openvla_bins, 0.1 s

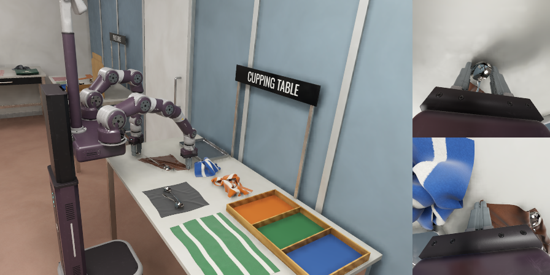R -109 179 1931, -6 93 36, -85 15 -51, 2. L -458 100 2059, -6 93 36, 46 -30 83, 43. Base. Camera 885, 6 -93 -36

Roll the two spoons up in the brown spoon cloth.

128 128 128 128 128 128 0 125 127 129 128 128 128 101 128 128 128
